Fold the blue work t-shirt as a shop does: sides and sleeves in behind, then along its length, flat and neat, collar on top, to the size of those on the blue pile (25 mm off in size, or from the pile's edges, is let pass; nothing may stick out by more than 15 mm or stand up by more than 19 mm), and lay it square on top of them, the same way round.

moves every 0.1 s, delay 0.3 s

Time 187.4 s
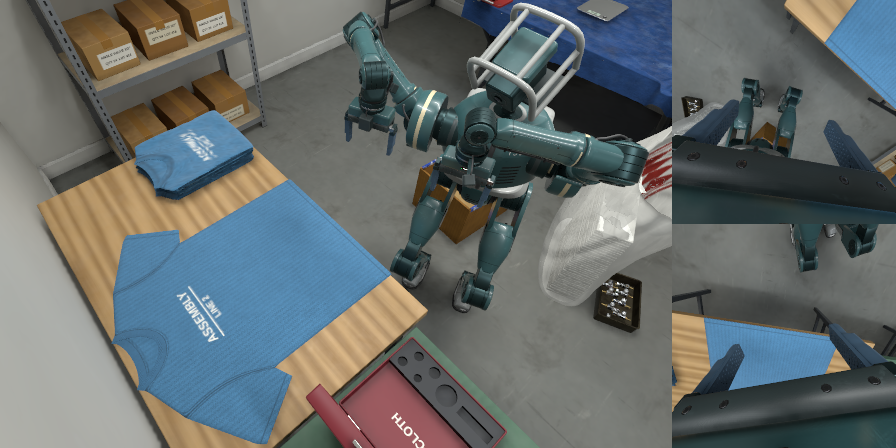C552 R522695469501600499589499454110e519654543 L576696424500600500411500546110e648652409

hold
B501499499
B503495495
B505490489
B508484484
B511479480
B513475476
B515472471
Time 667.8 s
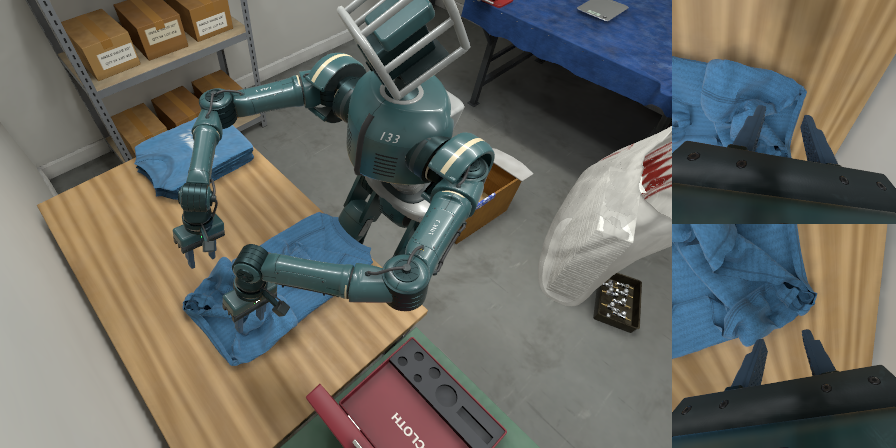C552 R413730399484598487425479437046e424672482 L450729356484598486426479437046e532670349

L500500500
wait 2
R498505497499500498494 L496505502500508501494
R497509494498499496500 L491510503500515501500
R496511492497499495500 L489513504500517501500
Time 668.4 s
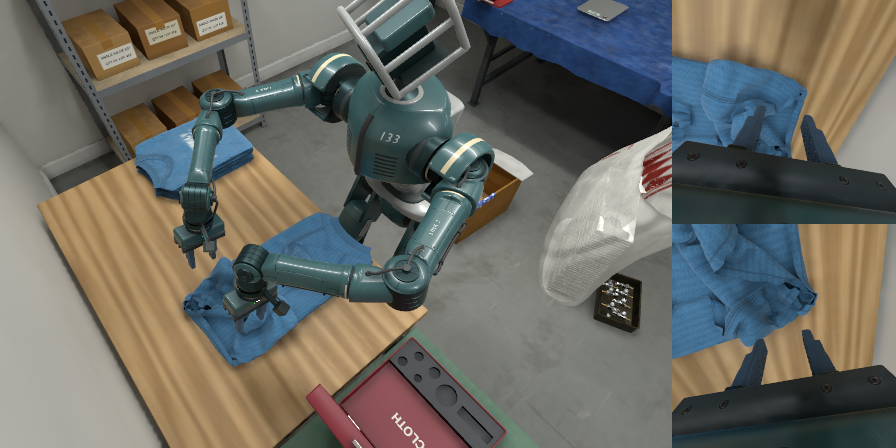C552 R414730399484598487425479437046e424672482 L450729356484598486426479437046e532670349

R496511492497499494500 L489512504499517501500
R497511493497499494500 L490512504499518501500
R497510492497499495500 L490512504500518501500
R496510492498499495500 L490512504500517501500
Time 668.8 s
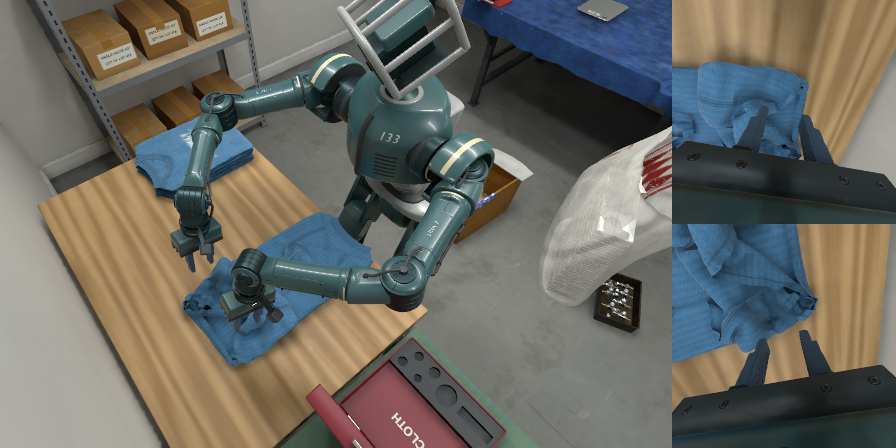C552 R412733397489598484425481437040e424675481 L447733357481598489416478450040e531672350

R496510492497499495500 L490512505500517501500
R496511493497500495500 L490512504500517501500
R496511493497500495500 L490512504500517501500
R496510492497499495500 L490512505499517501500
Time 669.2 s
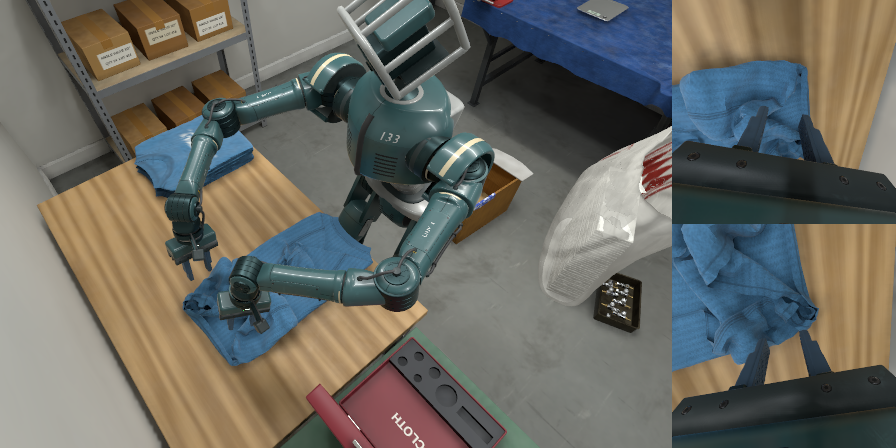C552 R411738394497598480425485436040e425678479 L443738359478597494406477474040e528676352

R497509493498499495500 L491511504499516501500
R498505495 L495507503500510500500
L498502501500504500500
hold
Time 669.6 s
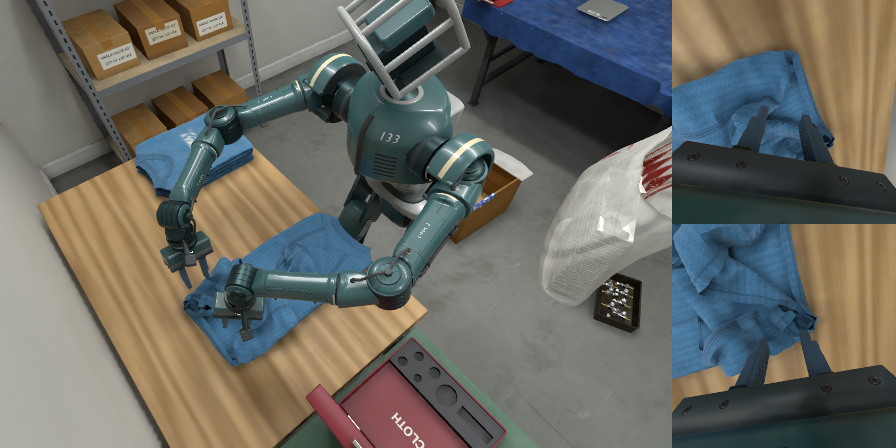C552 R409742391505597476424488436040e427682476 L438743361476597500403476499040e525679355

L500500500
R500501501500501499490
R500501501500506496500 L500501499500499499500
R500502501500512493500 L500502500500499498500
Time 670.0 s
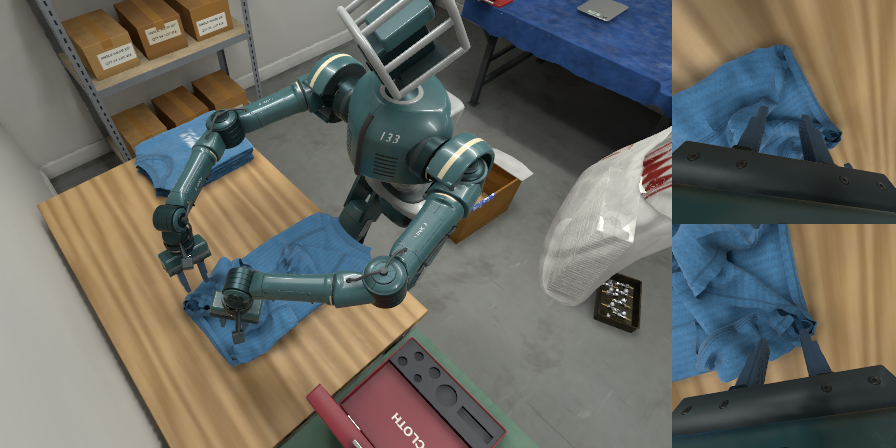C552 R409744390508597475424490436040e427683475 L437745362476597502403476509040e524681356

R500502501500515492500 L500503500500500497500
R500502502500515491500 L501503500500500497500
R500502502500514491500 L501503500500500497500
R501502502501515491500 L500503500500500497500
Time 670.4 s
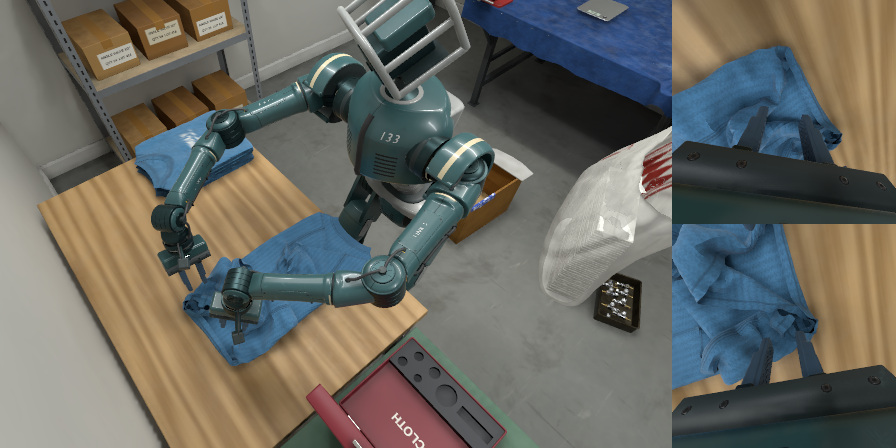C552 R409744390511596474418494443030e427684475 L437745362477597502403477508040e523681356

R500502501501515492500 L500503500500500497500
R500502501500515492500 L500503500499500497500
R500502501500515491500 L500503500
R500502502500515491500 L500503500500500498500
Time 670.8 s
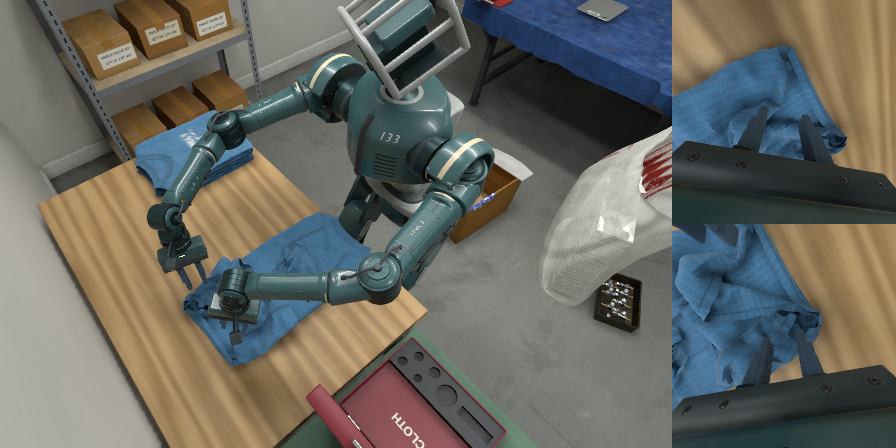C552 R409745391517594472407505463030e427685476 L437747362482598502402481508040e521681358

R500502501500514491500 L501504499500500497500
R500502501500514491500 L500503500500500497500
R500502501501515491500 L500503500500500497500
R500502501501515492500 L500503500500500497500
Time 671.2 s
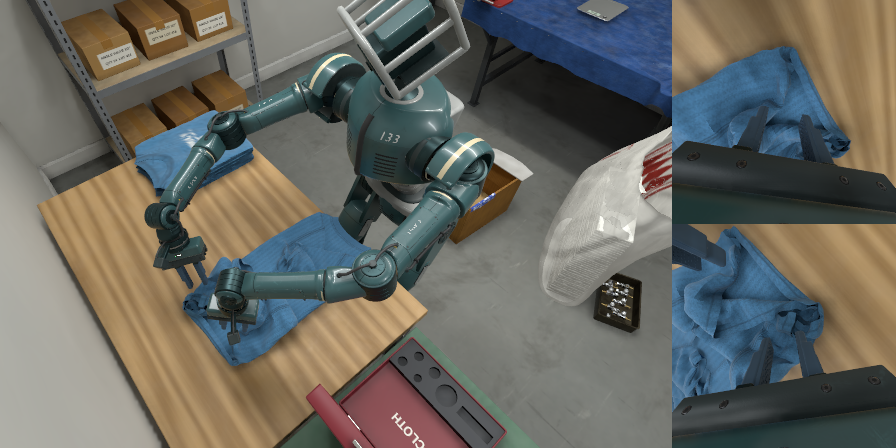C552 R409746391522592467403518485030e427687478 L437748362485599501401485508040e519681360

R500502501500515492500 L500503500500500497500
R500502501500515491500 L500503500499500497500
R500502501500514491500 L501503499499500497500
R499502501500514492500 L501503500500500498500
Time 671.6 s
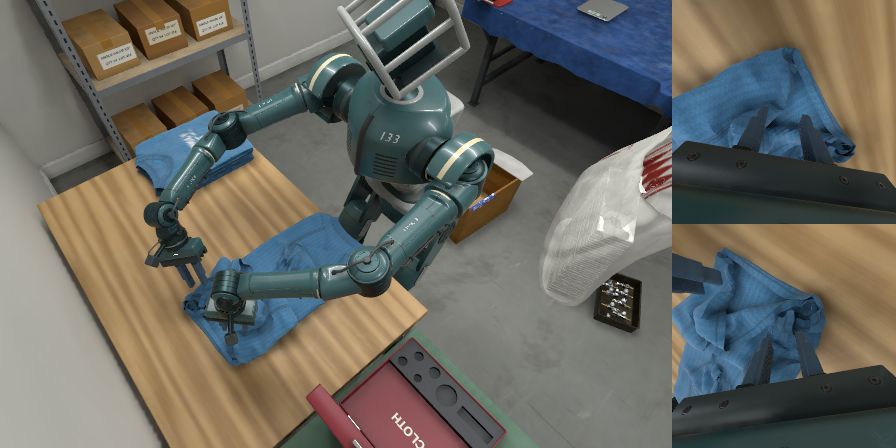C552 R409747392526589463405530507030e427689480 L437749361490599501401490508040e516682363

R499502501501515492500 L500503500500500498500
R500502501501515491500 L500503500500499497500
R500501501500515491500 L500503500500499497500
R499502501500515491500 L500503500500500497500
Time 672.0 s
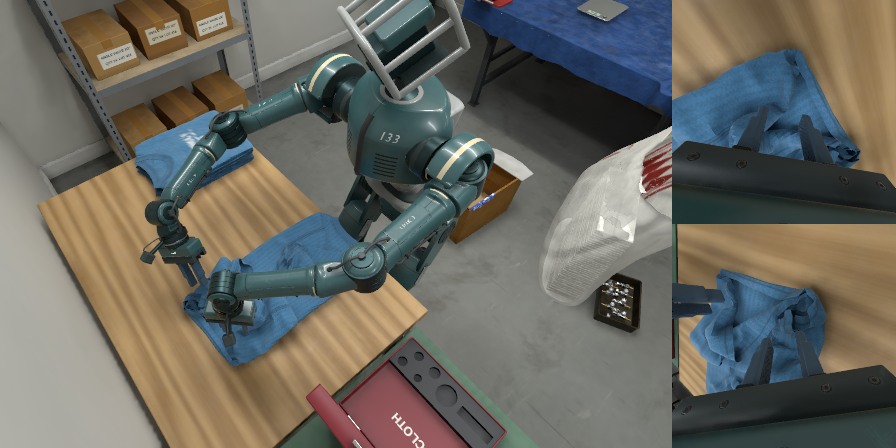C552 R409748392528586456413542527030e426691483 L437750361494600501401494508040e514682365

R499502501500514491500 L500502500
R499503501500513492500 L500503500500500498500
R500507500500509496500 L500508499
R501513499 L500512500499500499500
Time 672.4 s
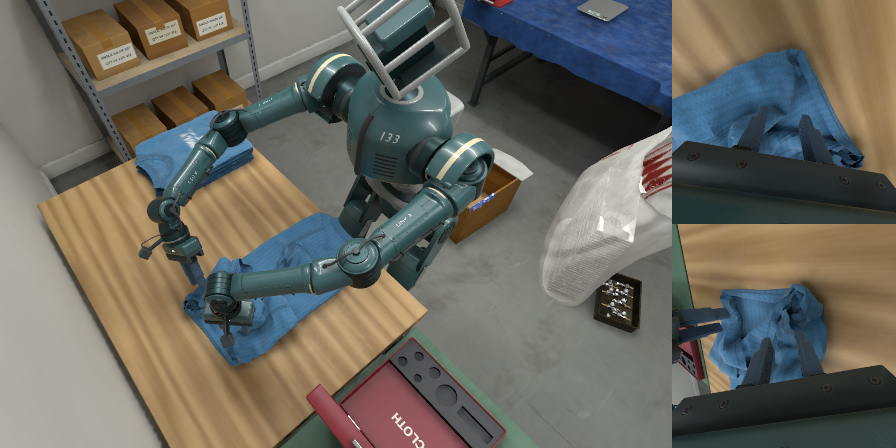C552 R409749393528582450428552546030e426693487 L437752361498600500400498508040e512683369

R502516498 L500514500
R501514497 L500514500500500500500
R500509499 L500509500
hold
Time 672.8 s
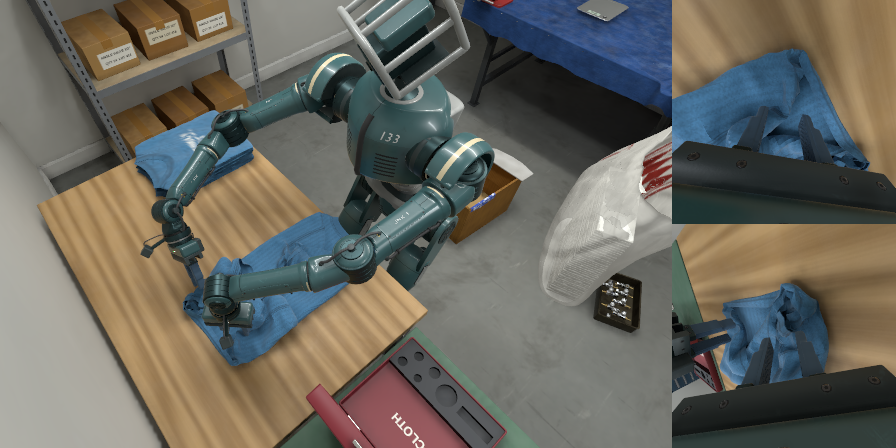C552 R409752393527580447439557555030e426695489 L437755361500600500400500508040e510685372

R500500500
hold
hold
hold
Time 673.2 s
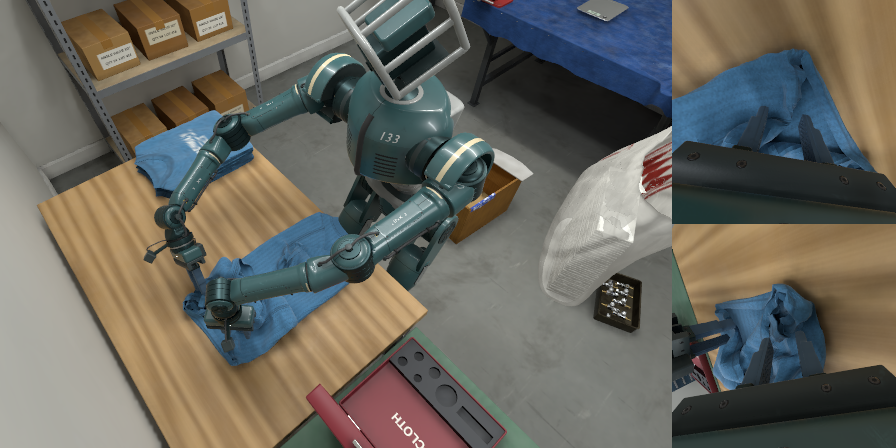C552 R409756392527580447439557554030e427697487 L437759361500600500400500508040e509687374

R502500498500500499500 L500501500
R504500495 L500503500
R505501494 L500504500
R505500495 L500504500
R505500495 L500503500
R505500495 L500503500
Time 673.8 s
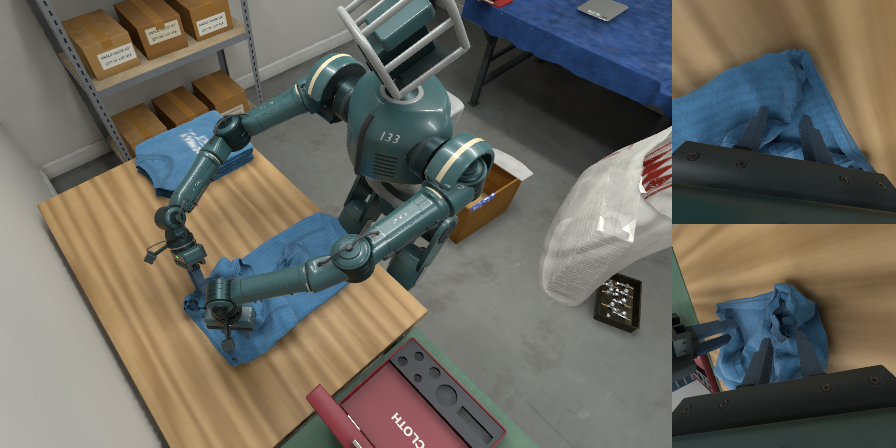C552 R410756391528580447439558554030e428697486 L437759361500600500400500508040e509687374

R505501495501500500500 L499503500500501500500
R505501495 L499503500
hold
R501500499
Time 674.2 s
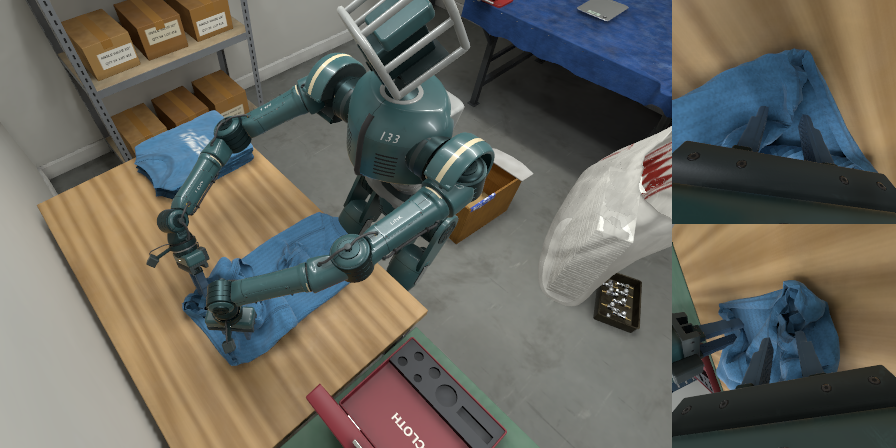C552 R412756389528580447439558554030e428697485 L437761361500600500400500508040e509688375

L500500500
hold
R500500500500500499497 L500500500500500500497
hold
R499501501499499500500 L501500500
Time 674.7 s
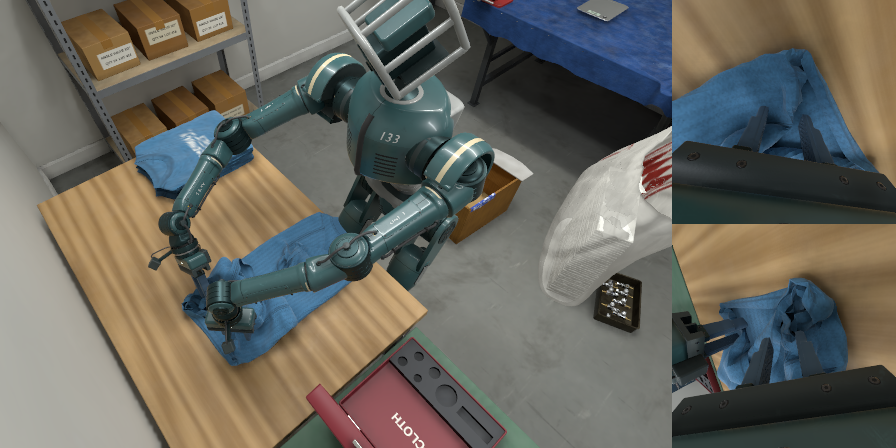C552 R413756387528580447439557555030e428697484 L437761361500600500400500508040e508688376

hold
R500501500500500500500 L500500500500499500496
hold
R500501500500500500497 L500500501500500500497
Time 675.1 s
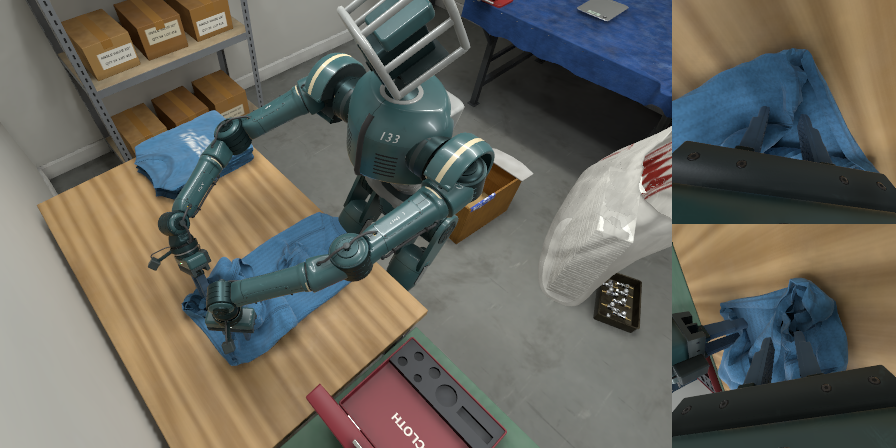C552 R413756387529580447439558554027e429697483 L437761361500600500400500509037e508688375

hold
R499501500 L500500500500500500497
hold
R500501500500500500496 L500500501500500500497
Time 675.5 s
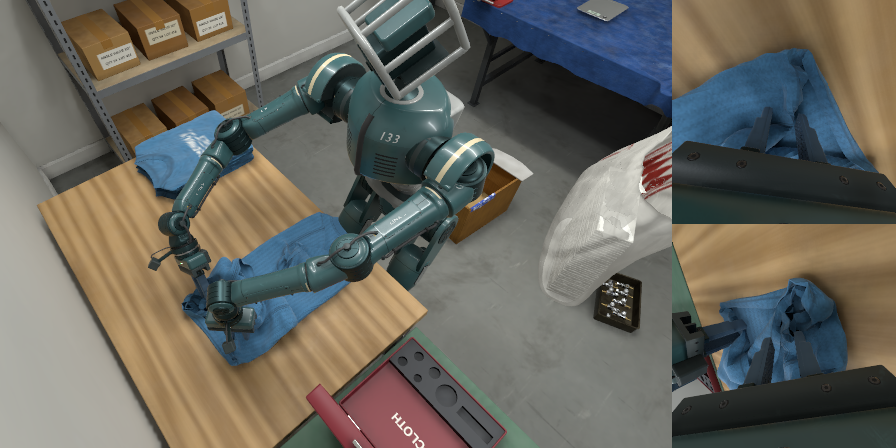C552 R413757387529580447439558554024e429698483 L437761361500600500400500508030e508688375

hold
hold
hold
R499500501 L500500500500500500497
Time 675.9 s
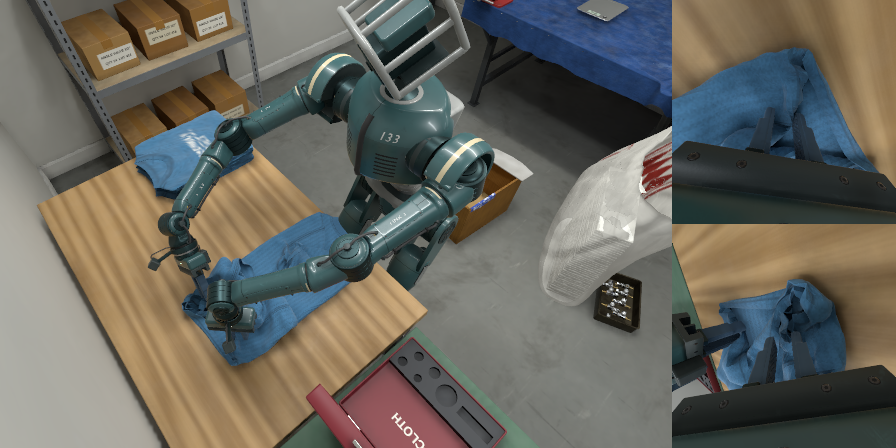C552 R413757387529580447439558554020e429698483 L437761361500600500400500508024e509688375

R499501501
R499501501500500500496 L500500500500500500497
hold
R499501500 L500500501500500500497
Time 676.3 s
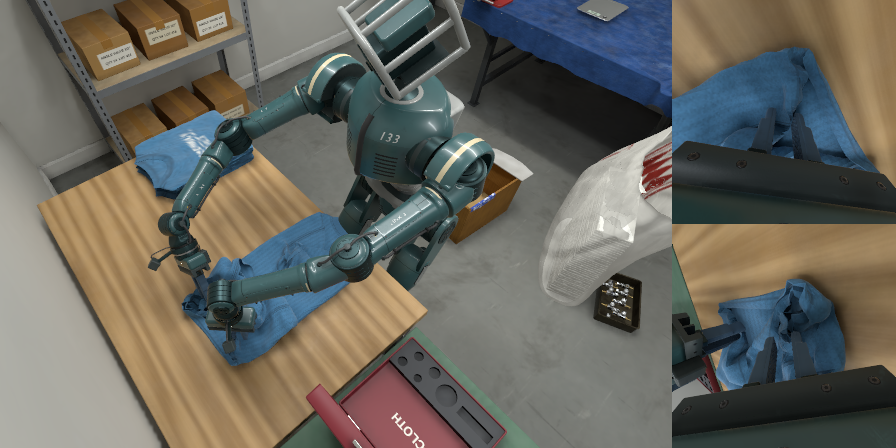C552 R413757388529580447439558554020e429698483 L437761361500600500400500508021e509688375

hold
R500501501500500500496 L500500500500500500497
hold
R498501501500500500488 L500500500500500500494
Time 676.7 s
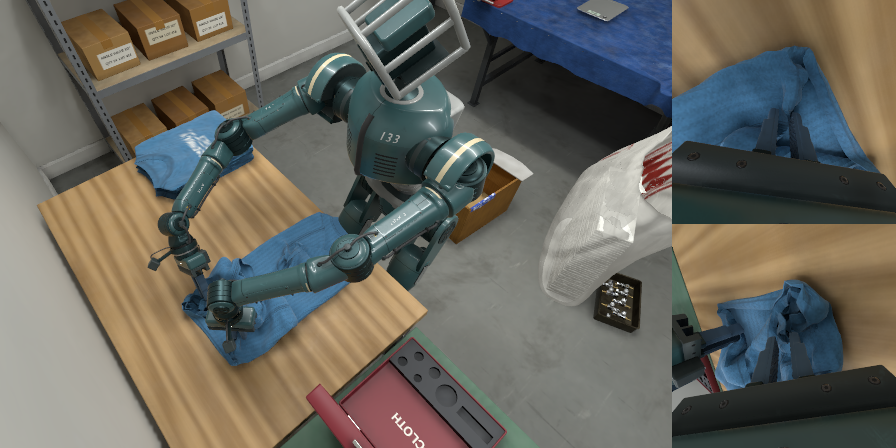C552 R412758388529580447439558554016e429698483 L437761362500600500400500508015e509688375

R497502501 L500500500500500500494
R498502501
L500500500500500500495
hold
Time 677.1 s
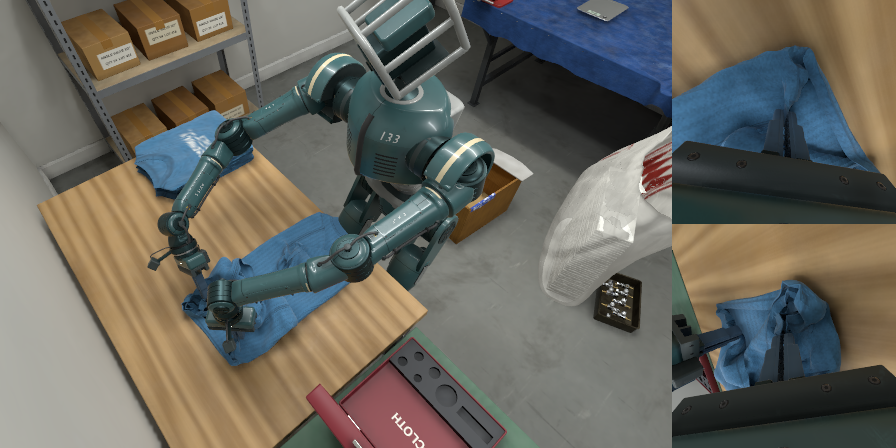C552 R412758388529580447439558554001e429698484 L437761362500600500400500508004e509688375

hold
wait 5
R497493503501500501500 L502492497500502501500
R494486506 L504484493500504503500
R493482507501500502500 L505480491501504504500
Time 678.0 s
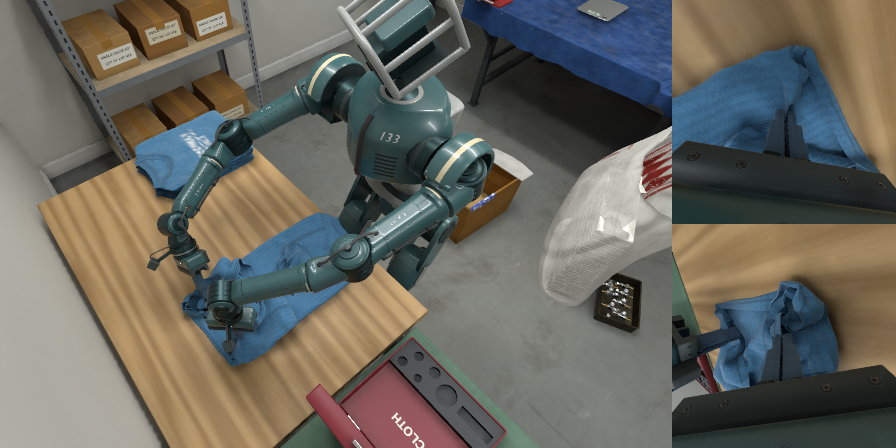C552 R412758389529580447439558554001e429698483 L437761362500600500400500508002e509688375

R494483506502500502500 L505481492501504504500
R494483506 L504480492501504503500
R494484506501500501500 L504481492501504503500
R494483506501500501500 L504481492501504503500
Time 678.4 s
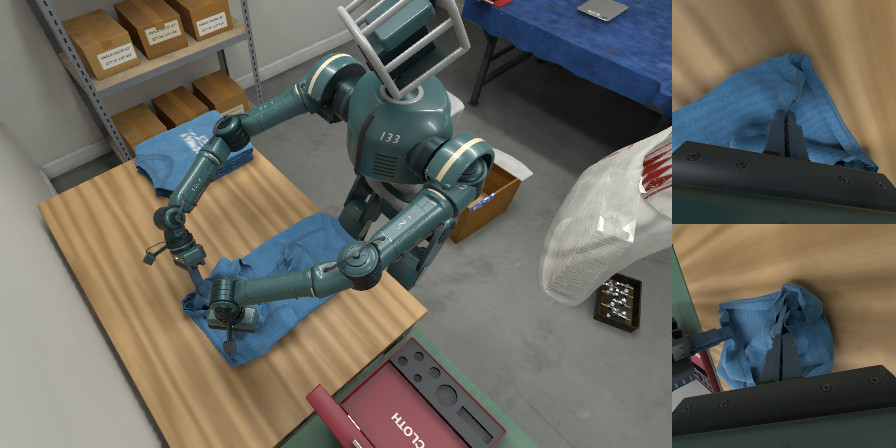C552 R410753390527581448438556555001e427696486 L439756359496600500401496512002e513685367

R494484506501500502500 L505482493500504503500
R496490503501500501500 L503489496500503502500
L501496498
hold
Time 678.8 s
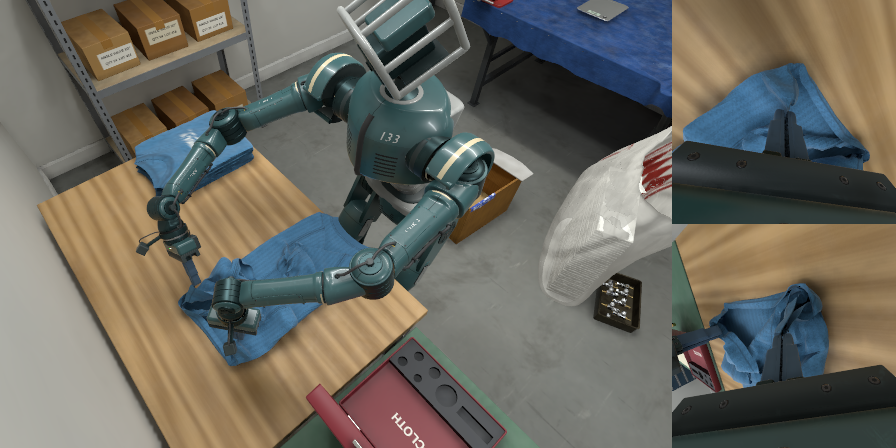C552 R407746393526582450437554556001e425691488 L441748356492600502402491518002e519681361

hold
hold
hold
hold
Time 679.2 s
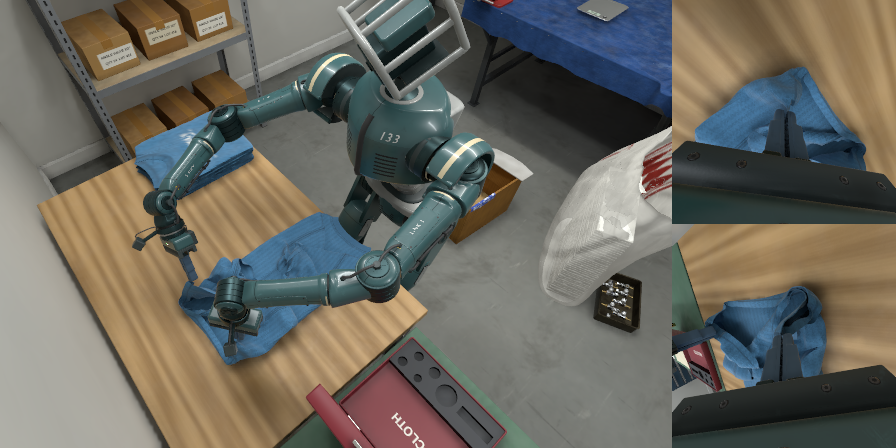C552 R406743394525583450437553557001e425690489 L441745355490599502403490520002e521679358

hold
hold
hold
hold
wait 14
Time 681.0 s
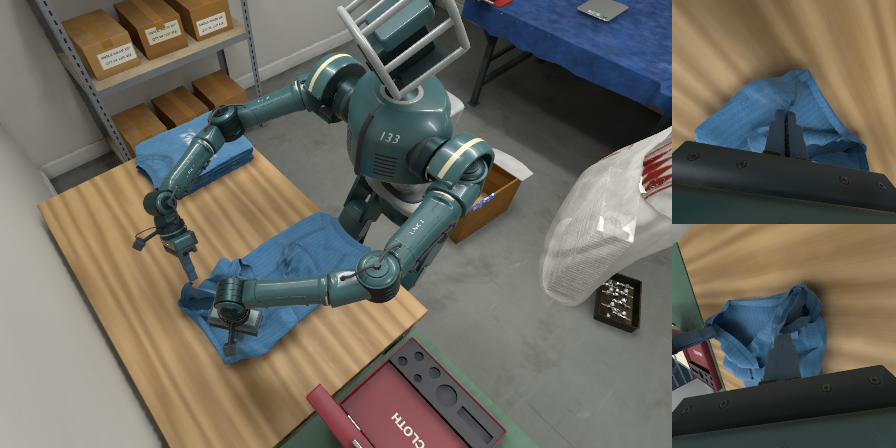C552 R406744394525583450437553557000e425690489 L441745355490599502403490520002e521680358

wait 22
R496497503500500501500 L502496494501502503500
R496496503 L502495493
hold
hold
hold
hold
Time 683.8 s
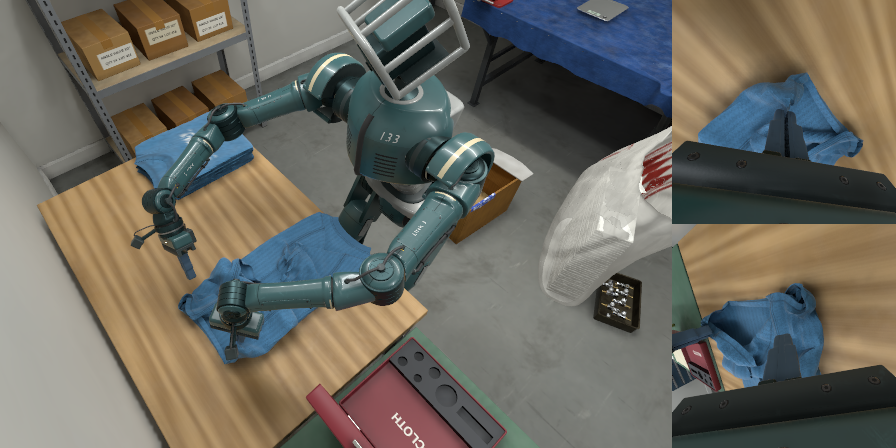C552 R405743395524583450436552557000e425689489 L442744353487599503403487522002e523679357

hold
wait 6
R500502493503502505540 L501500499
R501505485506505510540 L502500498
R502505481507506512540 L502500497500501501500
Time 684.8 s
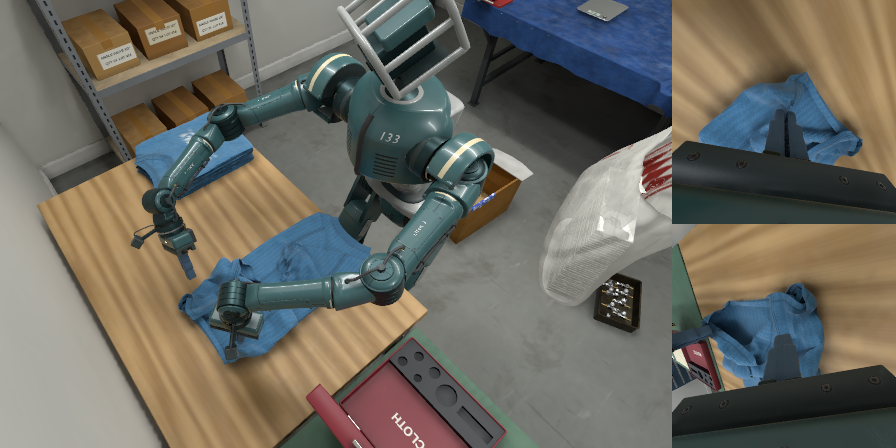C552 R405743395524583450436552557000e425689489 L442744353488599503403487522002e523679357

R501505482508506512532 L502500497
R500504482508506512500 L502500498
R500504482507506512500 L502500498
R500504482507506512500 L502501497500501500500
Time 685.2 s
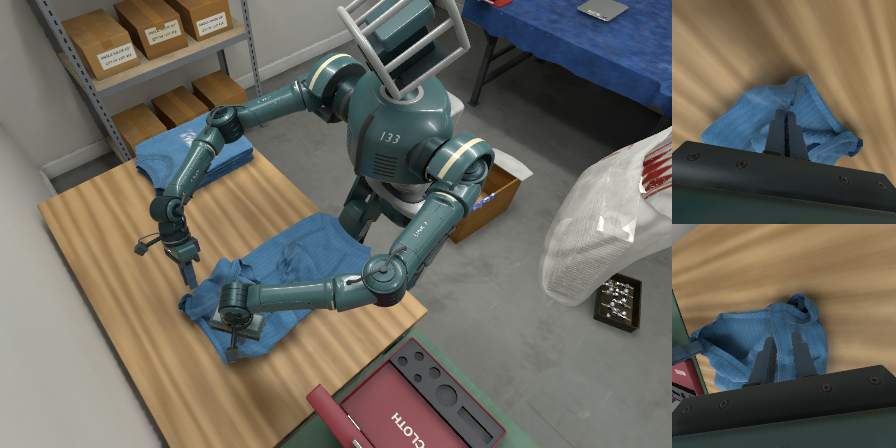C552 R405744389509590457434538565025e425687484 L443744352487599503404487523002e523679356

R501505484507506512500
R502508488509504511500 L501500499
R502511493511502511500
R502513495512500511500
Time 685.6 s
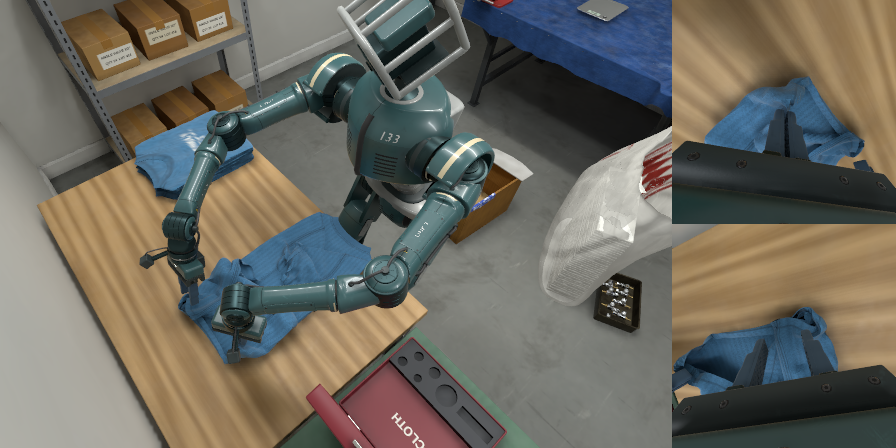C552 R405746381489594467435518574044e428683473 L443744351487599504404487523002e524679355

R502512496512500510500
R502507498507500506500
hold
hold
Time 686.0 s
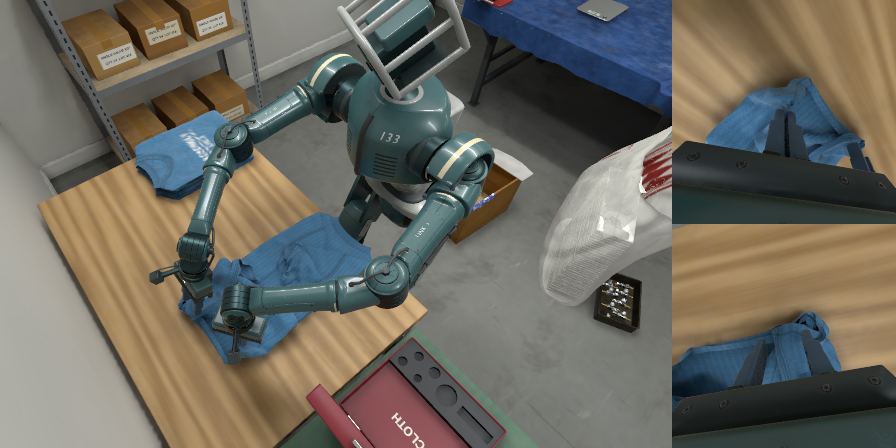C552 R406751378474595483435495576044e435682460 L444744351487599504404487523002e525679355

R500500500500500500500
hold
hold
R500505500499500499500
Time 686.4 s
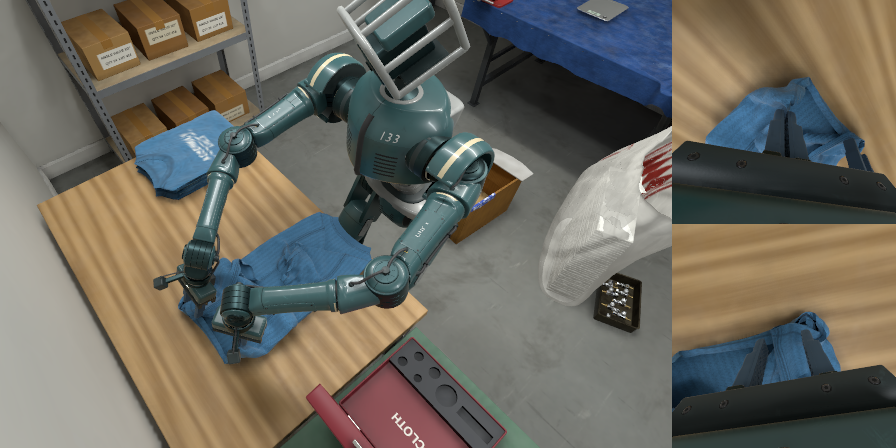C552 R406752377470595487436490576044e438683456 L444744351487599503404487523002e525679355

R500509500
R500510501498500498500
R501509500498500498500
R501510501498500498500
